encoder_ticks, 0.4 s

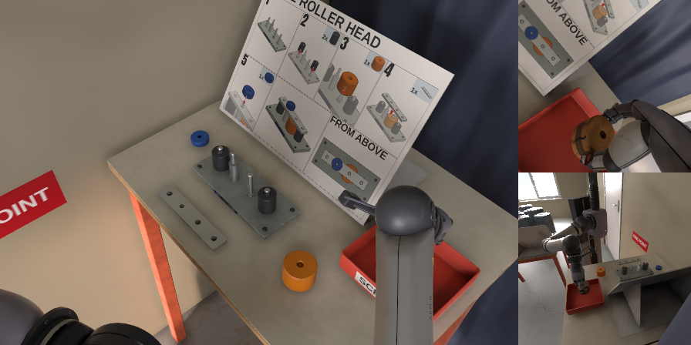R joints 153 105 46 110 -121 -82 40, 428 -461 86, 0 0 -100, 84 -55 0, 49, tips 13 9 104, 20 71 105, 5 71 105, -8 36 47. Torso joints 664. Base. Camera -60 -356 747, 64 19 -75, 28 -96 0
3789,3240,2566,3297,669,1110,2501,49,13,9,104,20,71,105,5,71,105,-8,36,47,664,0,0,2048

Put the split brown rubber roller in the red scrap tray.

3778,3236,2577,3293,671,1113,2498,35,14,32,100,19,59,104,5,59,103,-8,36,47,664,0,0,2048
